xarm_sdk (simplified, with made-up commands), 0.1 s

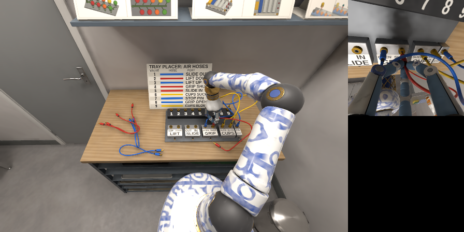R 513 -85 104, -25 -24 -94, -32 -90 31, 5, tips 0 -13 148, 7 6 147, -9 1 147. Base. Head 0 50. Camera 17 151 734, 64 0 -77, 0 -100 0
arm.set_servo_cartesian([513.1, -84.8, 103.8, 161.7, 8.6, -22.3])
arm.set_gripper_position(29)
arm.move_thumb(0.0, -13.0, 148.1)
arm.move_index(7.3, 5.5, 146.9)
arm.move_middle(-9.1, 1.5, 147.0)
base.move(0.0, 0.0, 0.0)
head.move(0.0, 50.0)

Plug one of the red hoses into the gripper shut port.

arm.set_servo_cartesian([513.2, -83.8, 100.6, 161.5, 8.6, -22.2])
arm.set_gripper_position(0)
arm.move_thumb(0.0, -12.1, 147.8)
arm.move_index(1.4, 3.0, 143.9)
arm.move_middle(-1.2, -1.2, 143.0)
base.move(0.0, -0.1, 0.0)
